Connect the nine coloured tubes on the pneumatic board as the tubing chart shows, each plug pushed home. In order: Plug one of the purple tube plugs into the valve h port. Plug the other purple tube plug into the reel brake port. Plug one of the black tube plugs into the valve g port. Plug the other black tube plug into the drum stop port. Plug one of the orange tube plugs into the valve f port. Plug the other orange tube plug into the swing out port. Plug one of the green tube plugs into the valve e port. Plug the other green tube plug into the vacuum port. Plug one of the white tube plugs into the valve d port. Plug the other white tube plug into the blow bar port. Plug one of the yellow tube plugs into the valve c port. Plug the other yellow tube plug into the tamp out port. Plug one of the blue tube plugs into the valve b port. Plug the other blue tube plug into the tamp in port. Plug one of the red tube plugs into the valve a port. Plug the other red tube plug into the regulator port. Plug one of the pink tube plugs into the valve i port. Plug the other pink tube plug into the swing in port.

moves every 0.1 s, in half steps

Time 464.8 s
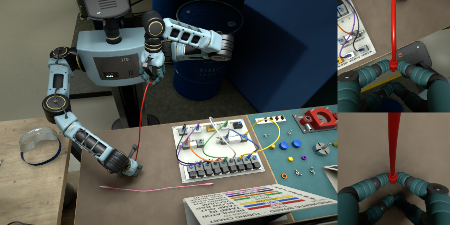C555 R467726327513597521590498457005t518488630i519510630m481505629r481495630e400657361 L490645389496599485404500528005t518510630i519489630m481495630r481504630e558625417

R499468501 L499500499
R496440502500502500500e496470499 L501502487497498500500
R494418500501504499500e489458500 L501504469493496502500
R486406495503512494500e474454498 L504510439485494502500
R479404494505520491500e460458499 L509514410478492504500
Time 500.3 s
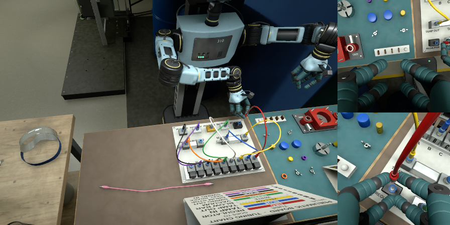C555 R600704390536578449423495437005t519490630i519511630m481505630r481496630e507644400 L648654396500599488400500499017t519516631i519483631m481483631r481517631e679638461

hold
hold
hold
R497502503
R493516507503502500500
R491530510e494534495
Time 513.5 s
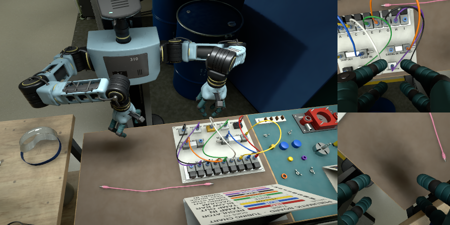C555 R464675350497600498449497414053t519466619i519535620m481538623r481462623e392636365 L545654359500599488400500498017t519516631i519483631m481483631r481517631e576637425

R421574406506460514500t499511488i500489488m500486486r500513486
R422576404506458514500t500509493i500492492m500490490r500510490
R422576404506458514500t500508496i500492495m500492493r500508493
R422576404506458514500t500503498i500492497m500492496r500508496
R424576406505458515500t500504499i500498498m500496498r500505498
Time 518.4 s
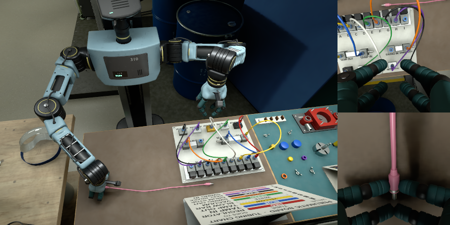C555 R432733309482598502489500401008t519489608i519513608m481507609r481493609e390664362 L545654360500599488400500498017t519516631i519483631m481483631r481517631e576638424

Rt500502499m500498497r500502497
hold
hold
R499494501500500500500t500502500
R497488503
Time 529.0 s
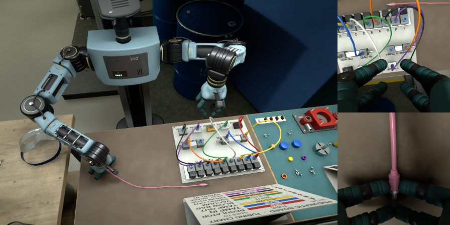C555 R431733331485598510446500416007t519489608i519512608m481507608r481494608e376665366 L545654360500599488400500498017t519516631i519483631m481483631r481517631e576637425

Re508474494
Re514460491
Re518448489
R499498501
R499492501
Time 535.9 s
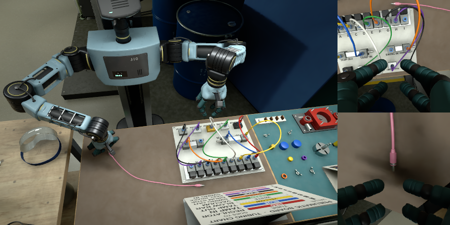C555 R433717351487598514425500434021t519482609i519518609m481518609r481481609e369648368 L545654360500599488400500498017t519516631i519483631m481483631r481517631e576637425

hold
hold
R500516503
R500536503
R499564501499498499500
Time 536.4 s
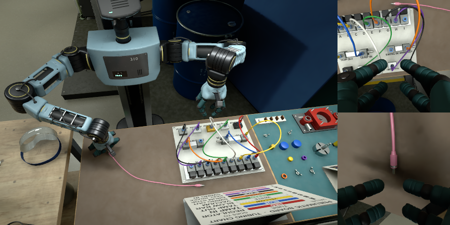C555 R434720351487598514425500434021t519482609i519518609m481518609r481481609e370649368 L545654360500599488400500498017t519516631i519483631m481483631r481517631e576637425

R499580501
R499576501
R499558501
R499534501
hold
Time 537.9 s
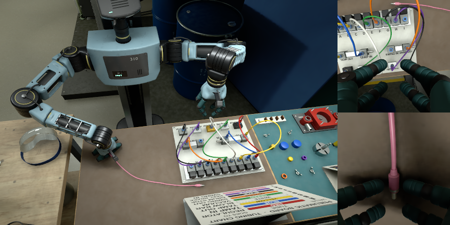C555 R434733351488598514425500434020t519482609i519518609m481517609r481482609e371655367 L544654360500599488400500498017t519516631i519483631m481483631r481517631e576637425

Rt500504501m500495500r500505500
Rt500505500i500495500m500495500r500505500
Rt500505500i500495500m500495500r500505500
Rt500505501m500495500r500505500
R497506503t500499501i500501501m500495500r500505500
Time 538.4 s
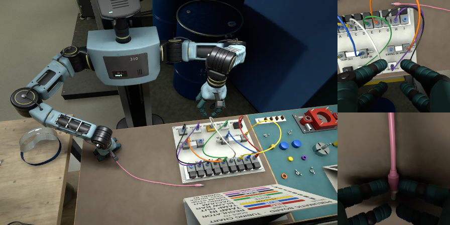C555 R434733351488598513425500434008t519488609i519512609m481510609r481490609e371655367 L545654360500599488400500498017t519516631i519483631m481483631r481517631e576637425

Rm500495499r500505499
Rt500501500i500498499m500499499r500501499
Rt500503499i500496498m500498497r500502497
hold
hold
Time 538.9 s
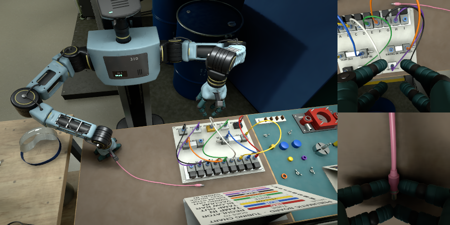C555 R434733351488598513425500434007t519489608i519512608m481506608r481493608e371656367 L545654360500599488400500498017t519516631i519483631m481483631r481517631e576637425

R497494500500500500500
R496490502r500502499
R496482502
R497478503
R499480510501504501500
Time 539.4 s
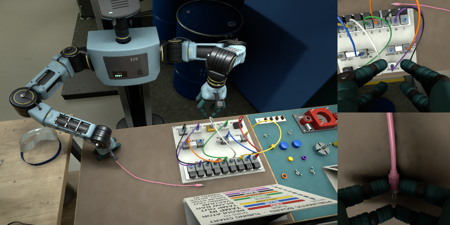C555 R434731351488598513425500434007t519489609i519512608m481506607r481493608e371655367 L544654359500599488400500498017t519516631i519483631m481483631r481517631e576637425

R499484518501510501500
R501488531503522503500
R505490542501534501500
R511492556501544501500
R517496564500552500500
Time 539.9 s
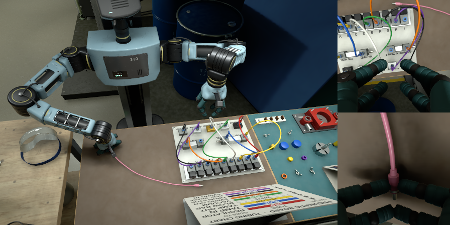C555 R434729357489598516415500447007t519489609i519512608m481506607r481493608e369654368 L545654359500599488400500498017t519516631i519483631m481483631r481517631e576637425

R523498570500554500500
R524500574500554500500e496500502
R528498579501550499500e500496500
R532498589504542498500e529434492
R528498585504530498500e579342497
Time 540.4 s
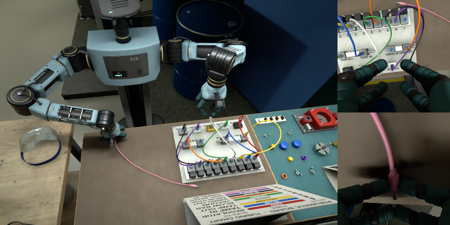C555 R440729372496598519402500479007t519489609i519512608m481506607r481493608e369653368 L544654360500599488400500498017t519516631i519483631m481483631r481517631e576637425

R514498570501522501500e607306508
R504498552500518503500e613318528
R498498547499514501500e605360539
R498500552e600392542
R498502544500506500500e581426536
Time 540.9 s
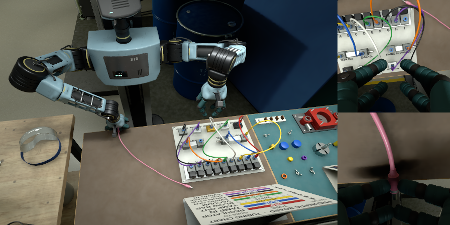C555 R443729385498598520400500490007t519489609i519512608m481506607r481493608e390620372 L545654360500599488400500498017t519516631i519483631m481483631r481517631e576637425

R500504521
R504506490500502500500
R505508462
R505514450
R505518453
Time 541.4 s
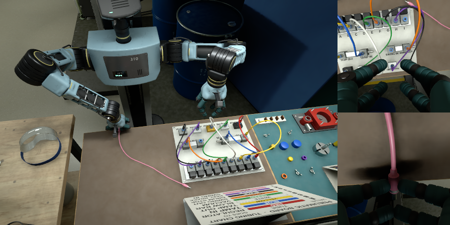C555 R444730383498598520400499492007t519489609i519512608m481506607r481493608e396617373 L545654360500599488400500498017t519516631i519483631m481483631r481517631e576637425

R503520470
R501518484
R500514494t500501499i500498499m500499499r500501499
Rt500499500i500500499m500499500r500499500
Rt500498500i500502500m500502500r500498500
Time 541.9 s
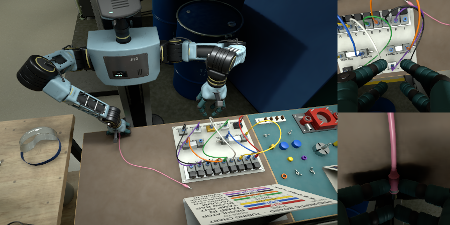C555 R444733379498598520400499492007t519489608i519512608m481507608r481493608e397620371 L545654360500599488400500498017t519516631i519483631m481483631r481517631e576637425

Rt500495500i500504500m500505500r500496500
Rt500492501i500508501m500510500r500490500
Rt500491502i500509502m500510501r500491501
Rt500492502i500509502r500493501
Rt500493502i500508502
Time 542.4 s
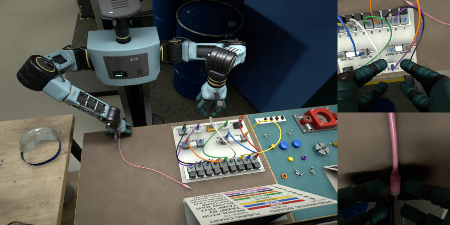C555 R445733379498598519400500492021t519482608i519519608m481517608r481483609e397620371 L545654360500599488400500498017t519516631i519483631m481483631r481517631e576637425

R497496503t500494502i500507502
R497486503t500498502i500501502
R497468503t500501500i500498500m500498499r500502499
R497446500500498500500t500504498i500494498m500496498r500504498
R490424493500494500500t500504498
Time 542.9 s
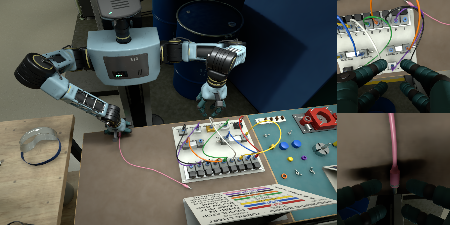C555 R444729379498598519400499492025t519480608i519521609m481517608r481484608e394618373 L545654359500599488400500498017t519516631i519483631m481483631r481517631e576637425

R481410485500486500500t500500501i500499500m500501501r500499501
R468402473500476500500t500500502i500500502m500503502r500497502
R456398462500466500500e424478536
R449394456501460501500t500501500i500500501m500502501e416492532
R444392451501456501500r500499500e410516524
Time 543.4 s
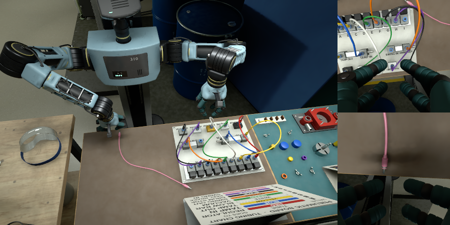C555 R438710373495598518403500475022t519481609i519519609m481518609r481482609e380613380 L545654360500599488400500498017t519516631i519483631m481483631r481517631e576637425

R444392449501456501500e409540514
R441394446501456501500e420542511
R441396446501456501500
R443398447500458503500
R451410455500462503500
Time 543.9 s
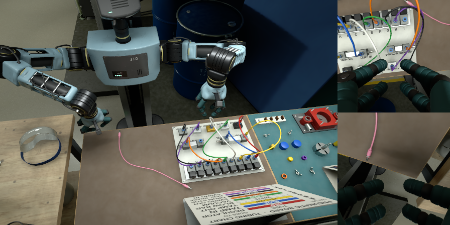C555 R427689362491598517415501448022t519481609i519519609m481518609r481482609e364619383 L544654359500599488400500498017t519516631i519483631m481483631r481517631e576637425

R463430466500470503500
R474452478500480503500
hold
hold
hold
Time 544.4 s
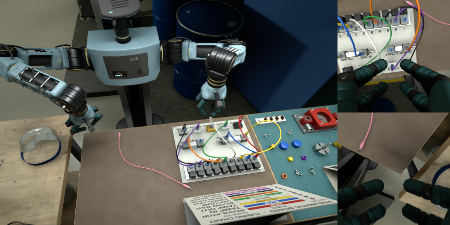C555 R422679357487598515423500436022t519481609i519519609m481518609r481482609e362618385 L544654360500599488400500498017t519516631i519483631m481483631r481517631e576637425

hold
hold
Rt500495507i500505507m500506507r500494507
Rt500481518i500519518m500520518r500480518
Rt500466521i500536521m500537521r500463521
Rt500462514i500537515m500537515r500463515
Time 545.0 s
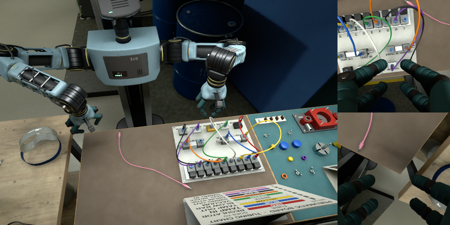C555 R422679357487598515423500436059t519462627i519537626m481537626r481463626e362618385 L544654360500599488400500498017t519516631i519483631m481483631r481517631e576637425

Ri500530505m500529505r500471505
Rt500489500i500516500r500484500
Rt500495499
hold
R499498501500498500500t500504499i500495500m500494500r500507500 L496500502
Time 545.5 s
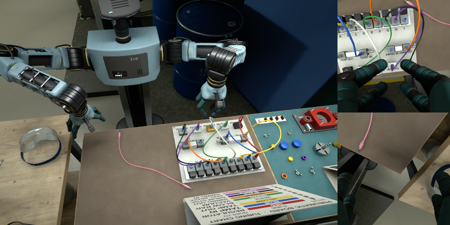C555 R422679357487598515423500436112t519435631i519566631m481565631r481434631e362618385 L544654360500599488400500498017t519516631i519483631m481483631r481517631e576637425

R496498499500494497500t500511500i500488500m500488500r500513500 L483502504503500500500
R491498498498488493500t500511500m500488500r500512500 L463506504506500500500e490484488
R484498494498478487500t500511500i500490500m500489500r500511500 L429514506511500500500e480478474
R477496493496468483500t500511500i500490500m500489500r500511500 L398522504516500501500e469466460
R474496490496458480500t500511500i500490500m500489500r500511500 L374526507518500501500e457462447
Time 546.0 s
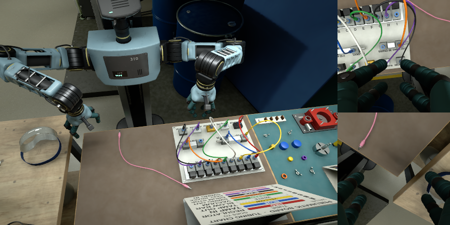C555 R420679356492599513432504427081t519453632i519550632m481548631r481452631e359620386 L533657360500600495400500498017t519516631i519483631m481483631r481517631e573634422

R471496487498454479500t500511500i500490500m500489500r500511500 L362530506521500500500e446462437
R471496484496452478500t500511500i500490500m500489500r500511500 L356532509521500500500
R471494484496452478500t500511500i500490500m500489500r500511500 L355534508523498502500
R474494484496452478500t500512500i500489500m500488500r500511500 L355534508523498502500
R474494484496452478500t500512500i500489500m500488500r500512500 L355534508523498502500
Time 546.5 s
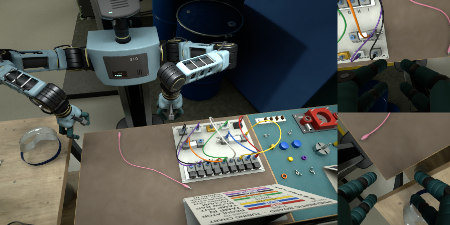C555 R415678352504599510461510408048t519471632i519535632m481531631r481468631e350627390 L505663361500599510400501498017t519516631i519483631m481483631r481517631e561628407

R474496484496452478500t500513500i500488500m500488500r500512500 L353534509523500502500e405492423
R474496484496454478500t500506499i500487499m500487499r500513499 L355536508523500502500e398496428
R477496484496452478500t500506499i500487499m500494499r500506499 L359542506523500502500
R481496485496452478500i500494500m500495500r500506500 L364552506523500502500
R485498486498452476500t500501500i500498500m500499500r500501500 L374568504521498503500
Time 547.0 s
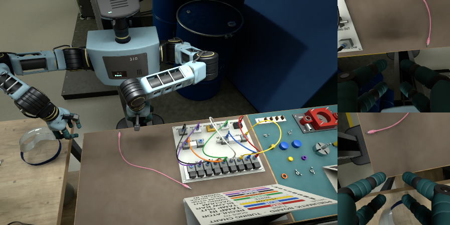C555 R410677349517598511496512401021t519482631i519520631m481519631r481481631e345633393 L476672362501596526400501498017t519516631i519483631m481483631r481517631e540627392

R491500489498452476500t500503499i500495498m500494498r500506498e489518506 L385584501523498505500
R497500492496452478500t500499500i500499500m500499500r500501500e493512505 L394596500524498503500
R501502493495452476500t500503500i500494499m500495499r500505499 L398604499524498503500
R503502494495452476500t500504499i500493498m500494498r500507498 L401606499523500502500
R503502494496454478500t500505499i500493498m500493498 L405608497521500503500
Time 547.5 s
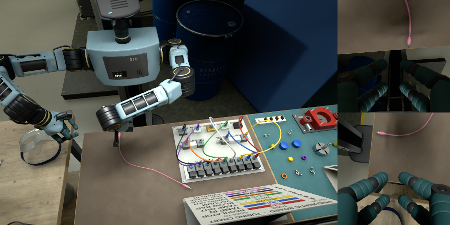C555 R410677347528595516530507405011t519486630i519513630m481513629r481488629e343637393 L455691361500590543400501497017t519516631i519483631m481483631r481517631e520639383

R503502494496454478500t500498501i500503501m500503501r500497501 L418608501517500502500
R504502496498458479500r500494502 L435606506514498502500
R506502497496464483500 L459600509
R506500500498474487500 L478592512
R504500501498484493500 L492574512
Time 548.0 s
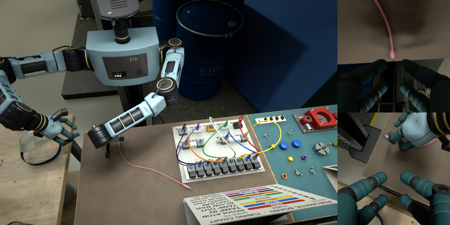C555 R410678345535591523554501416018t519483631i519517631m481516631r481483631e343639392 L444711362499586550400500497017t519516631i519483631m481483631r481517631e505652381

L499554510499500501500
L502530507
hold
R501498501
hold
hold
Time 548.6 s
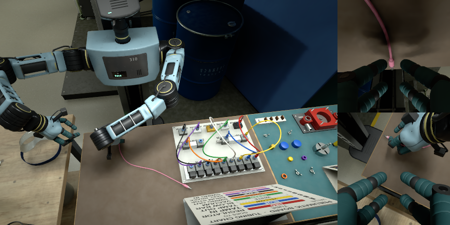C555 R410678345535591524556500417018t519483631i519517631m481517631r481483631e344639392 L444717363498587550400500497017t519516631i519483631m481483631r481517631e505656381

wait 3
R504498504 L506500503
hold
hold
L504498504
hold
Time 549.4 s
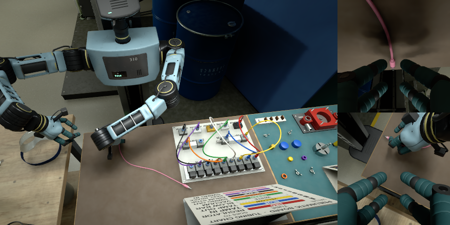C555 R411678345535591524556500417018t519483631i519517631m481517631r481483631e344639391 L444717363498587550400500497017t519516631i519483631m481483631r481517631e506656381

hold
hold
L504516517500496500500t500495500i500506500m500504500r500495500e510498498
L507534531500492500500
L506546538500490500500t500495500m500504500r500495500
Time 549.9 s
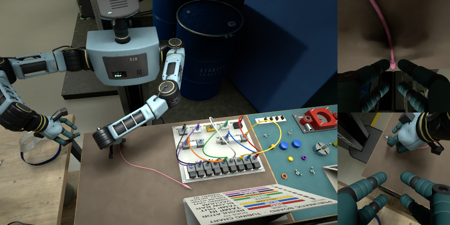C555 R411678345535591524556500417018t519483631i519517631m481517631r481483631e344639391 L445720365497587550400500495008t519512631i519488631m481486631r481513631e507656381

L504546537500490500500t500499499i500502499m500501499r500498499
L501536531t500495498i500508497m500507498r500493497
L500522527t500499500i500501500m500502500r500498500
L500510524t500497500i500505499m500504499r500495499
L501504523t500494498i500510496m500509496r500490496
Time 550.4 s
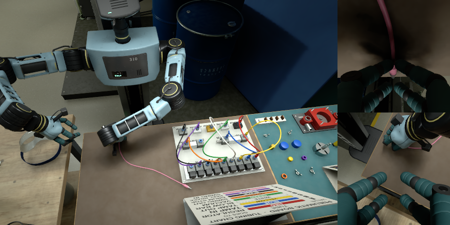C555 R411678345535591524556500417018t519483631i519517631m481517631r481483631e344639392 L444726371496587550400500491000t519508630i519493630m481491630r481507630e511658381

L501500528t500501501i500498501m500499501r500502501
L500500535t500503501i500495501
L497500551
L496500564
L496498564
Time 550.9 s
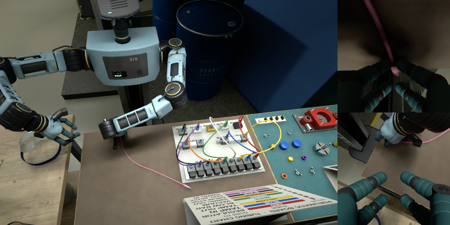C555 R411678345535591524556500417018t519483631i519517631m481517631r481483631e344639391 L444726380496587549400500491005t519511631i519489631m481490631r481510631e514657381

L498498552501500501500
L500498533510500501500i500501500
L502498515517500502500t500506500i500494500m500494500r500507500
L502498504526500502500t500508500i500493500m500493500
L501498499533500503500t500506500i500494500
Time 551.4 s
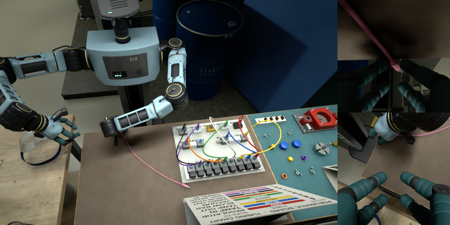C555 R411678345535591524556500417018t519483631i519517631m481517631r481483631e344639391 L443726385495582557400500491017t519517631i519484631m481485631r481515631e515659381

L501496496533500503500t500502500i500498500
L501496496531500504500
L501498499521500503500t500499500
hold
hold
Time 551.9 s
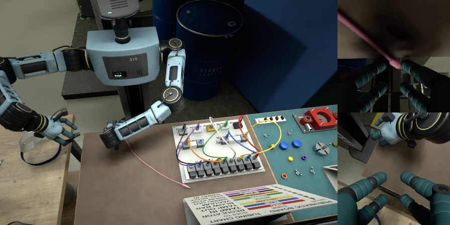C555 R411678345535591524556500417018t519483631i519517631m481517631r481483631e344639391 L443725384493571570400500491018t519517631i519483631m481483631r481517631e512665381

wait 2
L502500504
L500502506
L499504507
L497506506
hold
